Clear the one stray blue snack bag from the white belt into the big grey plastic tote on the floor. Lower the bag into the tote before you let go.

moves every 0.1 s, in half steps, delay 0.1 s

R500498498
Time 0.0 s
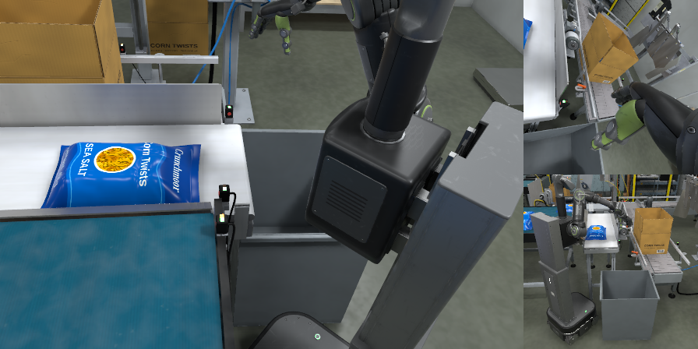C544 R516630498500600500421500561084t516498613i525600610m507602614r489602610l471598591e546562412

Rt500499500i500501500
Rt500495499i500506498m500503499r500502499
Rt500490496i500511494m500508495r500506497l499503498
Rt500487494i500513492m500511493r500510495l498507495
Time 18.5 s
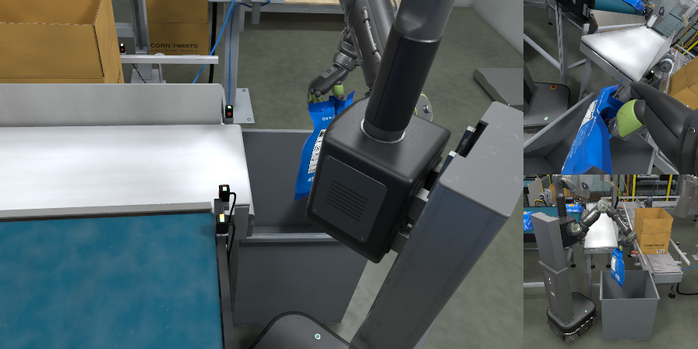C544 R557679487518595476405511469007t513529613i524551609m508553615r489564610l472580598e553581458

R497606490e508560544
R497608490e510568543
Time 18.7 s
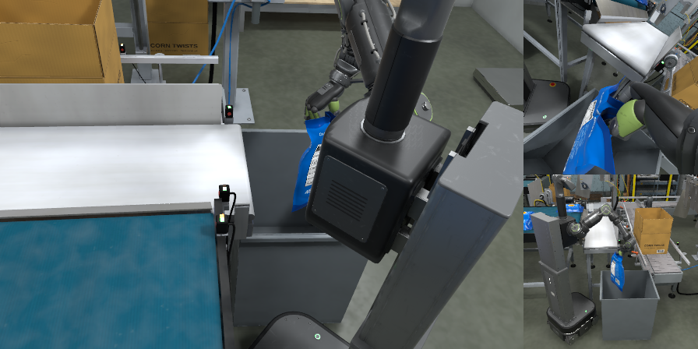C544 R557694486518595476405511469007t512529613i524551609m508554615r489564610l472580598e554587463

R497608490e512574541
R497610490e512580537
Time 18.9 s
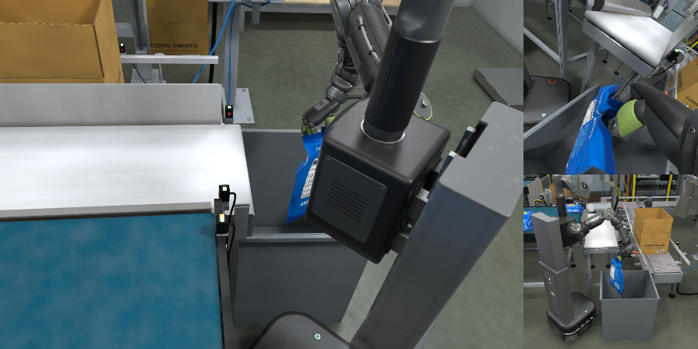C544 R557704485518595476405511469007t512529613i524551609m509554615r489564610l472580598e555596468

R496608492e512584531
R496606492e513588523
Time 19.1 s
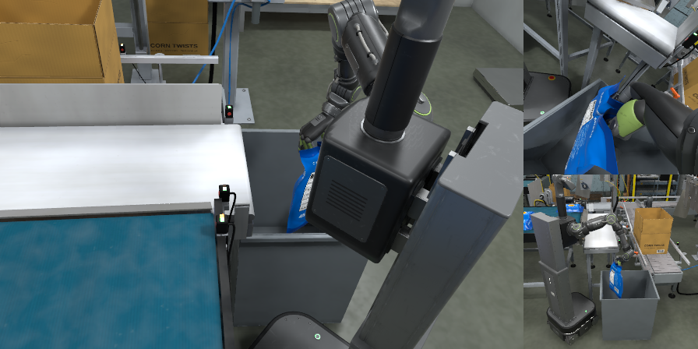C544 R556719484518595476405511469007t512530613i524551609m509554615r489564610l472580598e557605471

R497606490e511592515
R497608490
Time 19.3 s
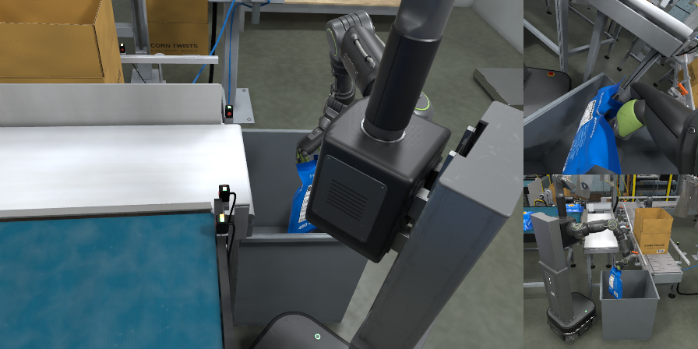C544 R556731484519595476405511469007t512530613i524551609m509554615r489564610l472580598e558615473

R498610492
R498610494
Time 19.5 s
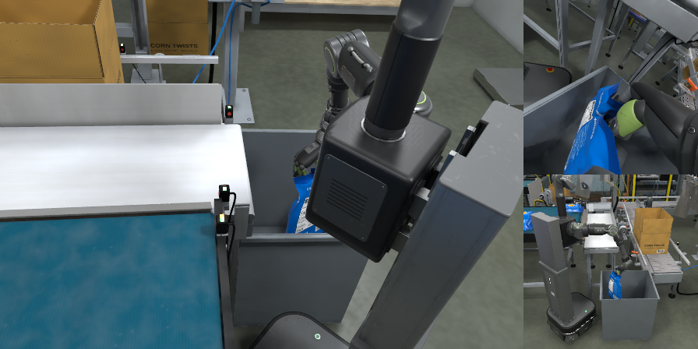C544 R556740483519595477405511469006t512530613i524551609m509554615r489564610l472580598e559627472

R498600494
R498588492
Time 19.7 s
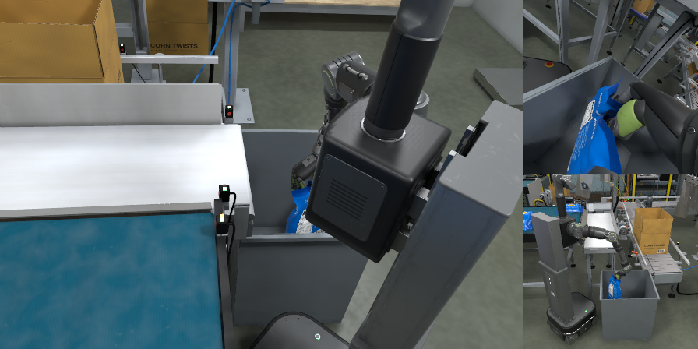C544 R556752483519595476405511469006t512530613i524551609m509554615r489563610l472580598e560640469

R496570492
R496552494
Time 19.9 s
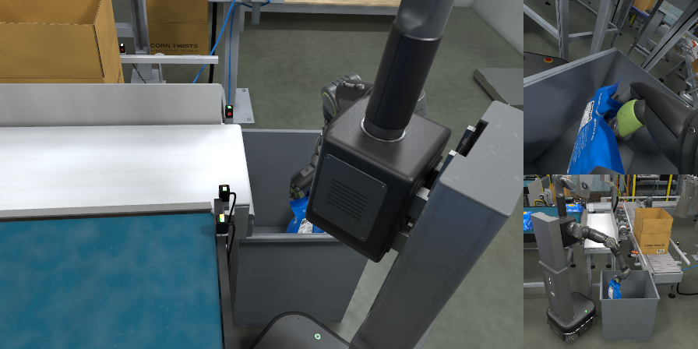C544 R556762482519595477405511469006t512530613i523550609m509554615r489564610l472580598e563650465

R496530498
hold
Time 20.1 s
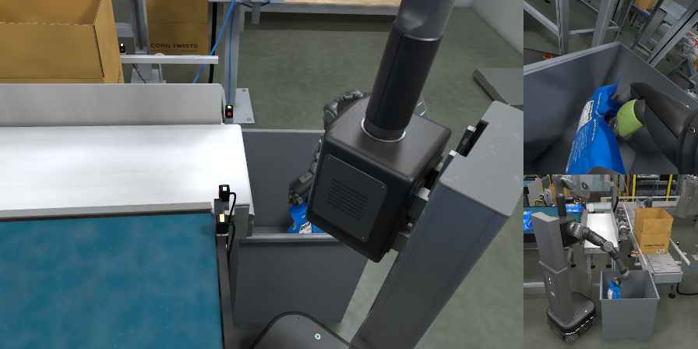C544 R556765481518596477405511469005t512531613i523550609m509554615r489564610l472580598e565656461

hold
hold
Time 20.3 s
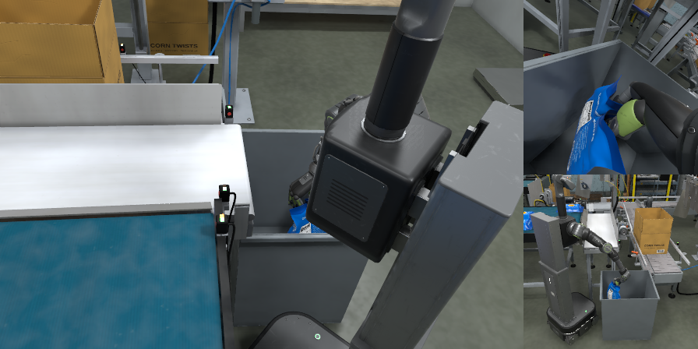C544 R556765482518596477405511470005t513531613i523550609m508554615r489564610l472580598e565656461

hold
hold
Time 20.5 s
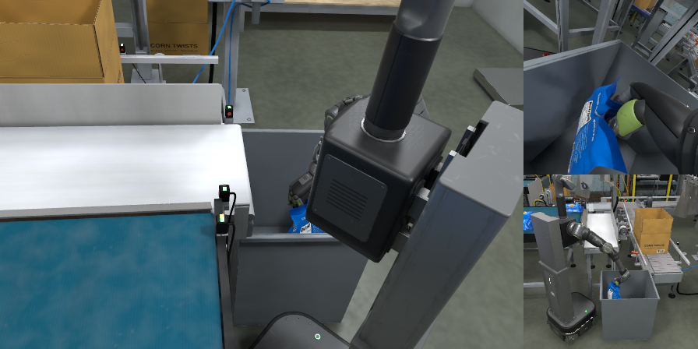C544 R556765482518596477405511470005t513531613i523550609m508553615r489564610l472580598e565656461

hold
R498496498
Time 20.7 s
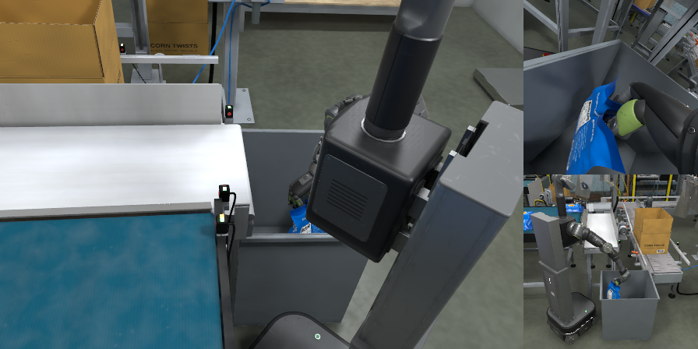C544 R556765482518596477405511470004t515532613i524550609m508552615r489564610l472580598e565656461

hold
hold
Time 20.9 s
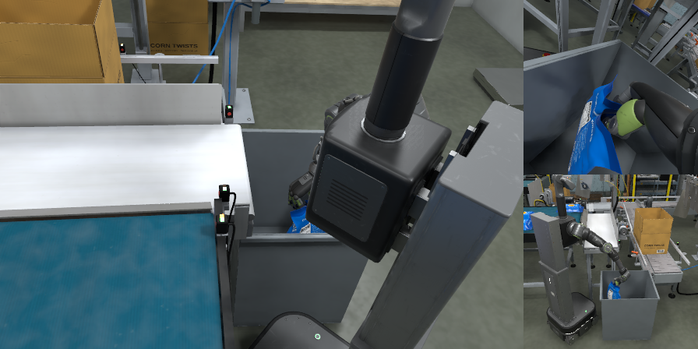C544 R556765481518596477405511470003t515532613i523550609m508553615r489563610l472580598e565656461

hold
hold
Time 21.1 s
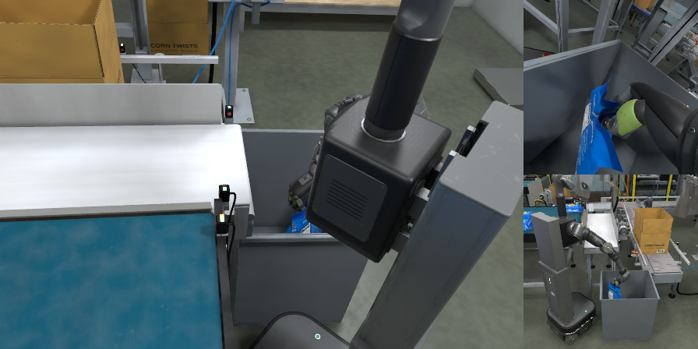C544 R556765481518596477405511470002t515533612i523550609m508553615r489563610l472580598e565656461

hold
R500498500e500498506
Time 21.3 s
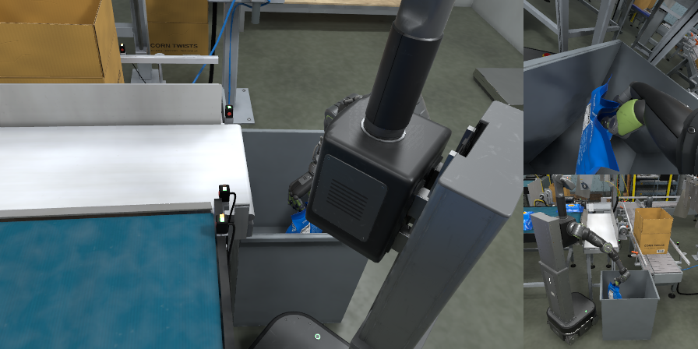C544 R555765481518596477405511469001t515534612i524551609m508552615r489564610l472580598e565656461

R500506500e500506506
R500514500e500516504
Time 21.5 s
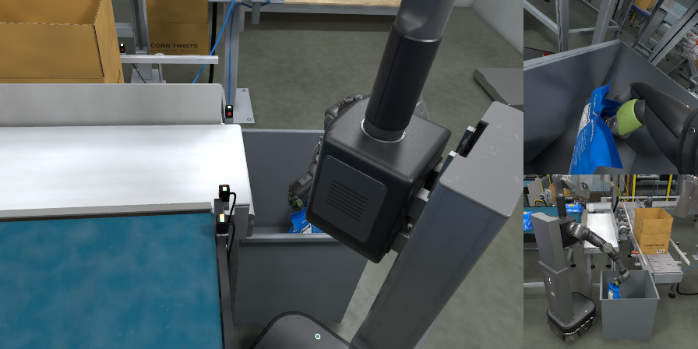C544 R555766481518596477405511469000t516535612i524551609m508552614r489563610l472580598e565657462

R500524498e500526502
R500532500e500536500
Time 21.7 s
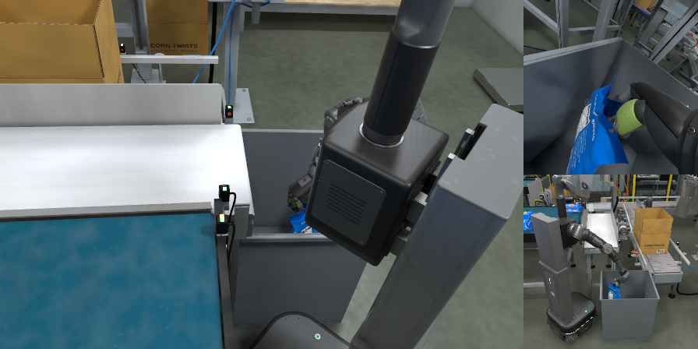C544 R555768481518596477405511469000t516535612i524551609m508552614r489564610l472580598e565659462

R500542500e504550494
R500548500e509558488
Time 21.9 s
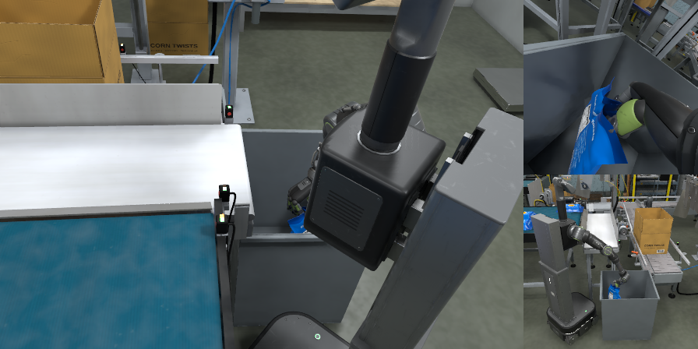C544 R556775482518596477405511469000t516535612i524551609m508552614r489564610l472580598e566665461

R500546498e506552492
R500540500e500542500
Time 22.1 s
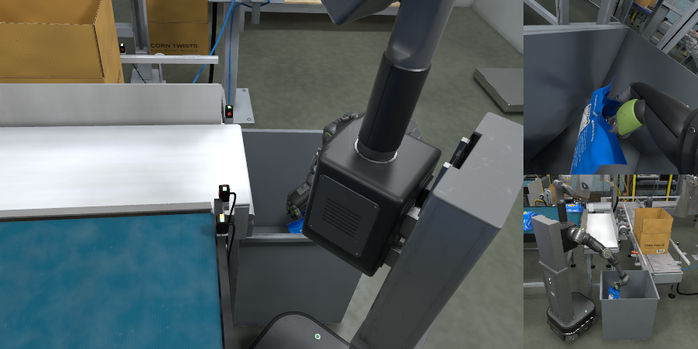C544 R556780481518596477405511469000t516535612i524551609m508552614r489564610l472580598e567671460

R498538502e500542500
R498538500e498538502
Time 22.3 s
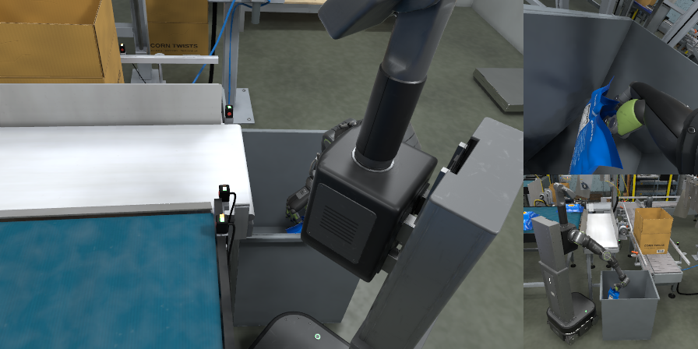C544 R555784481518596477405511469000t516535612i524551609m508552615r489564610l472580598e567675460

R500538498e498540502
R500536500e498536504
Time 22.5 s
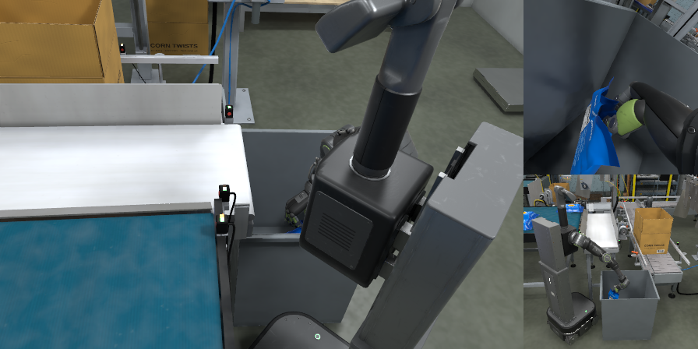C544 R556789481518596477405511469001t517535612i524551609m508552614r489563610l472580598e567680460

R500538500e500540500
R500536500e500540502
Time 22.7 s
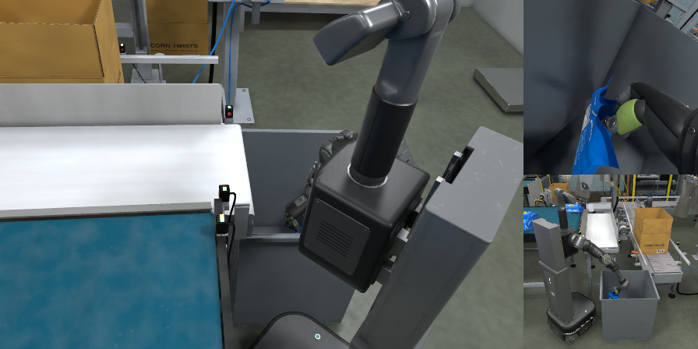C544 R556792481518596477405511470001t517534612i524551609m508552614r489564610l472580598e567684460

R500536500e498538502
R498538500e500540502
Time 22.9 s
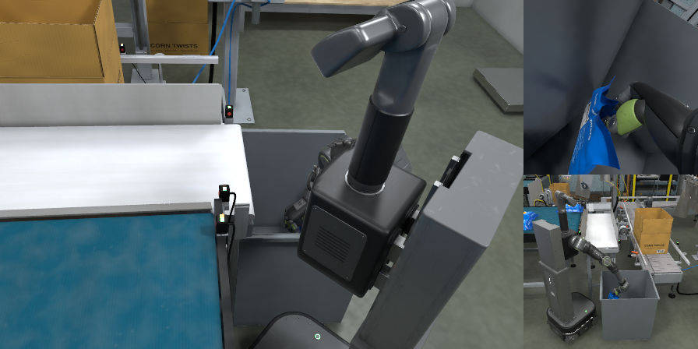C544 R556797481518596477405511470001t518534612i524551609m508551614r489563610l472580598e567688460

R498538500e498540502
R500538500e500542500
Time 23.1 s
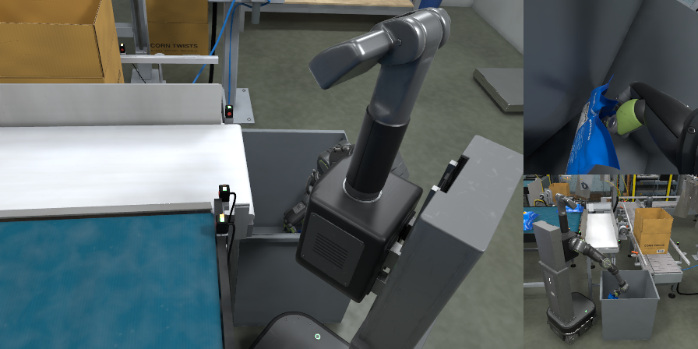C544 R555802481518596477405511470001t516534612i524551609m508552614r489563610l472580598e567693460

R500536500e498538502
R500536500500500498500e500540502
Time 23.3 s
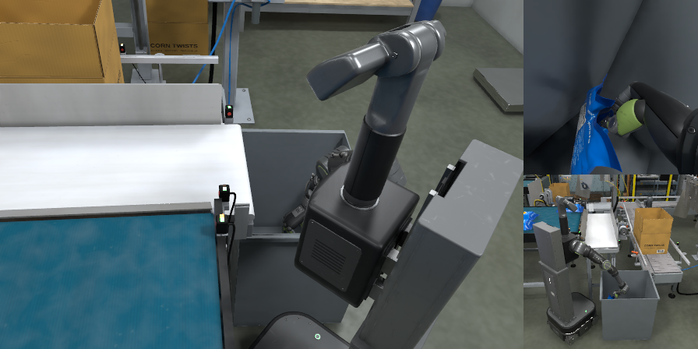C544 R555805481518596477405511470001t516534612i524551609m508552614r489564610l472580598e567697460

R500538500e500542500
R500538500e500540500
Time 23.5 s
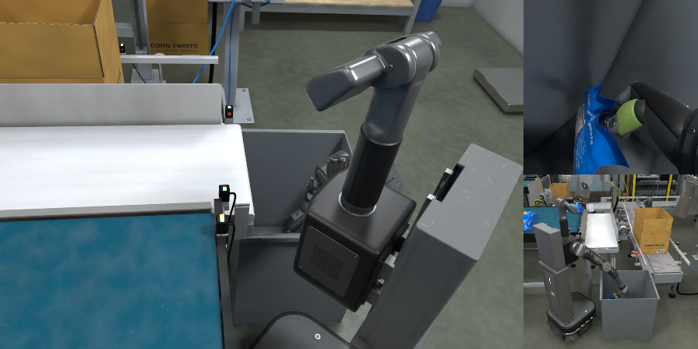C544 R556811481519596477405511470001t515534612i524551609m508552614r489564610l472580598e567702459

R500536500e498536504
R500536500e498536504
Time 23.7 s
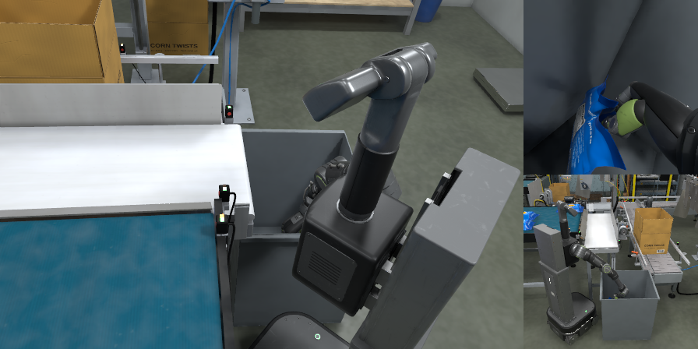C544 R556814481519596477405511470001t515534612i524551609m508552614r489564610l472580598e567706460

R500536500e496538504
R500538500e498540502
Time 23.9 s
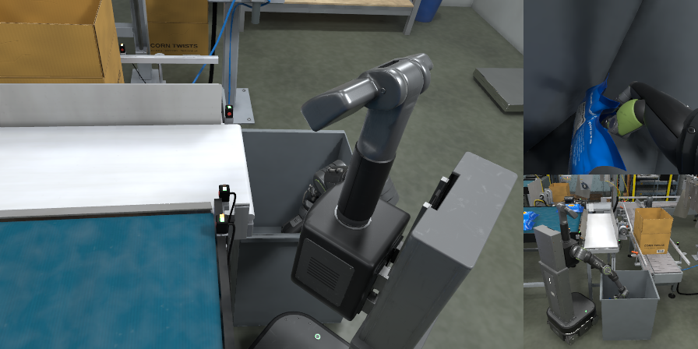C544 R556818481519596477405511470001t515534612i524551609m508552614r489564610l472580598e567710460

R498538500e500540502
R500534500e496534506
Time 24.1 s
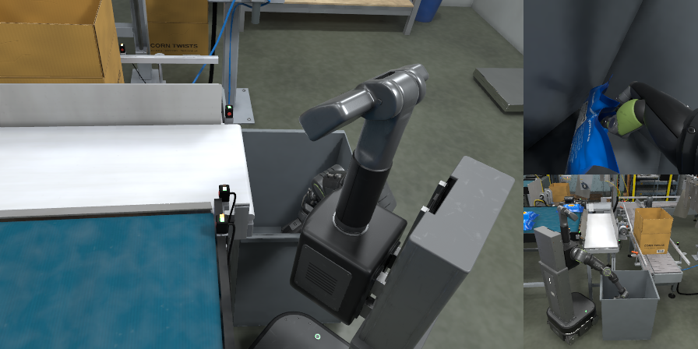C544 R555824481519596477405511470001t517534612i524551609m508551614r489564610l472580598e567715460

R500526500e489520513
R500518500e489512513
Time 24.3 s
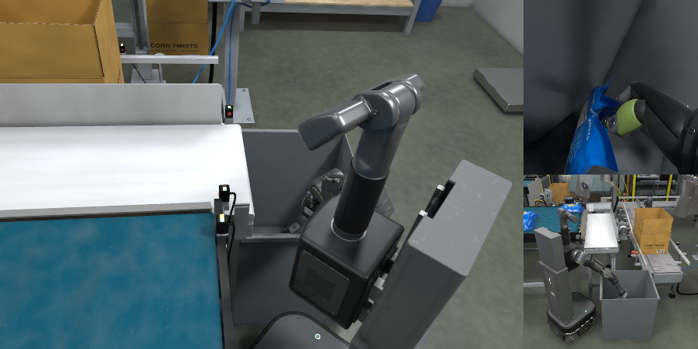C544 R556826481519596477405511470001t517534612i524551609m508551614r489564610l472580598e566717461

Re496512504
hold
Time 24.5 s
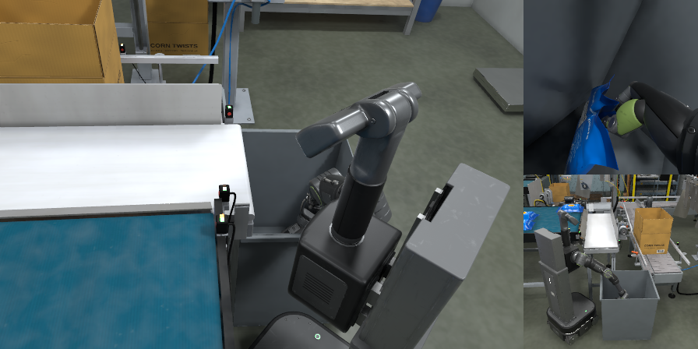C544 R556827482519596477405511470001t517533613i523550609m508551614r489563610l472580598e565718462

hold
R500500498
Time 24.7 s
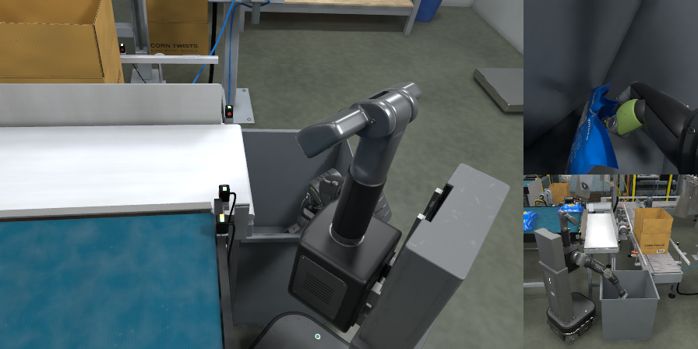C544 R556827482519596477405511470001t517533613i523550609m508551614r489564610l472580598e565718461

hold
hold
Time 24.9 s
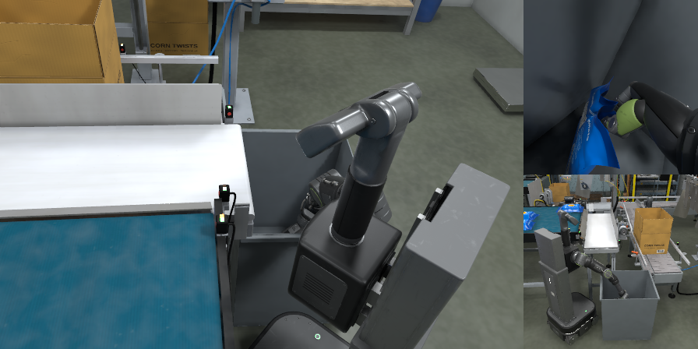C544 R556827482519596477405511470001t517533613i523550609m508551614r489564610l472580598e565719461

hold
hold
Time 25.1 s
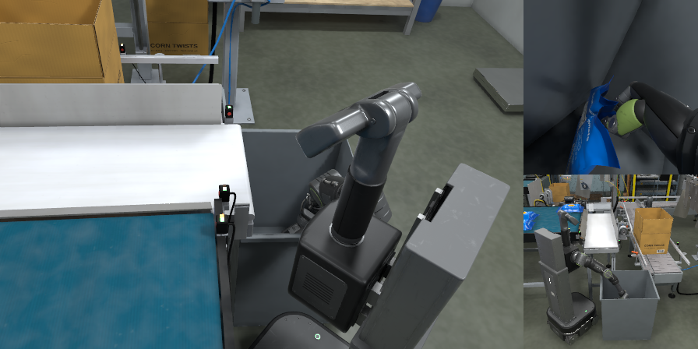C544 R556827482519596477405511470001t517533613i523550609m508551614r489564610l472580598e565719461

hold
R500500498t502518494i500495498m498496499r500502501l500501500
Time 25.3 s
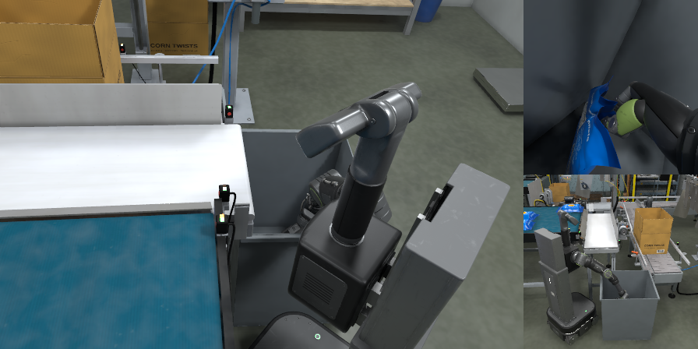C544 R556827482519596477405511470001t517533613i523550609m508551614r489563610l472580598e565719461

Rt499497501i503515504m501516504r500513502l500507498
Rt499469500i504541502m501542501r500538497l497524489
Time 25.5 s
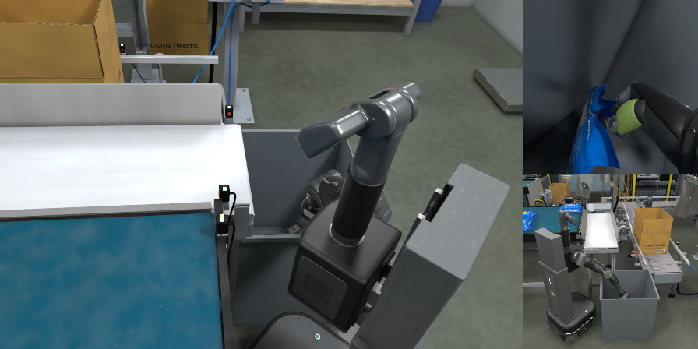C544 R556828481519596477405511470006t516532613i525553610m507555616r489567611l472582598e565719461

R500500500500500500500t500452495i502560492m500561490r500546491l497526486
Rt500457493i502551488m498550487l496522485
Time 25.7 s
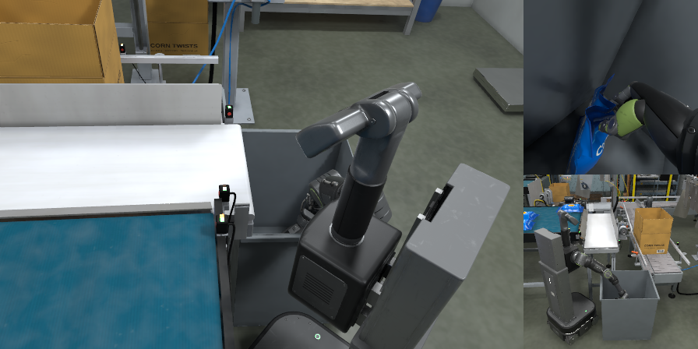C544 R555828482519596477405511470063t516508614i528585613m509590617r489597609l470599590e565719461

Rt501471491i497530487m498527489r500517493
R500498498t501482491m499509494r500509495
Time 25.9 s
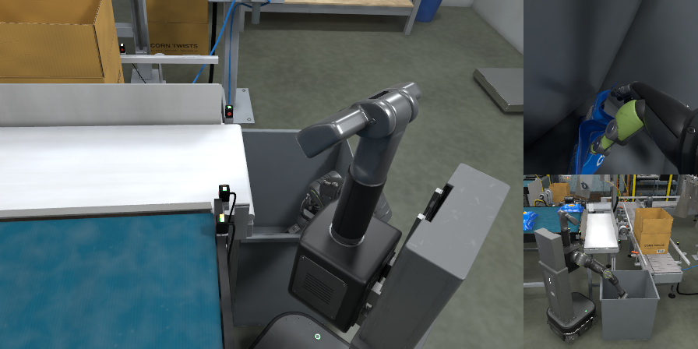C544 R556828481519595477405511470084t516484608i526612604m507616606r489613603l467610581e566720461

Rt501491495i498507494
Rt500498499i499503497
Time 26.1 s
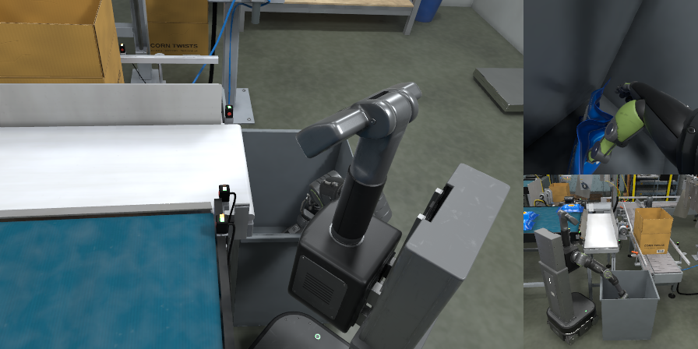C544 R555828481519596477405511470084t517484607i525615601m507617605r489616601l467611580e565719461

Ri500501499
R500492498
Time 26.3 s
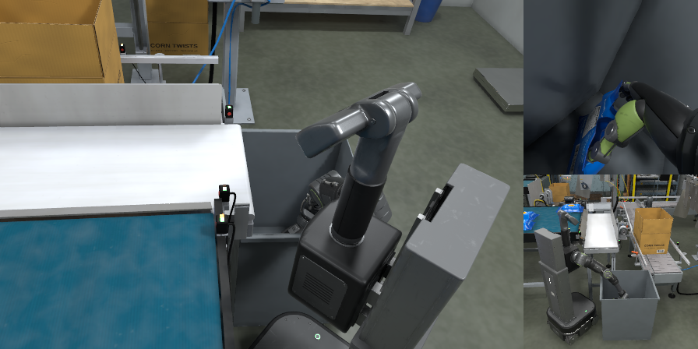C544 R555828481519596477405511470084t516483607i525616600m507617605r489617600l467611580e565719461

R498476494
R497454490498500498500
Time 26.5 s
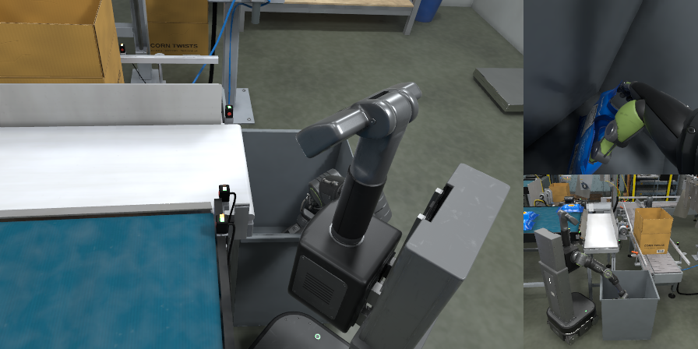C544 R555825481519596477405511470084t516483607i525616600m507617605r489617600l467611580e563716463

R493432482494500498500t500498499
R491414478492500496500
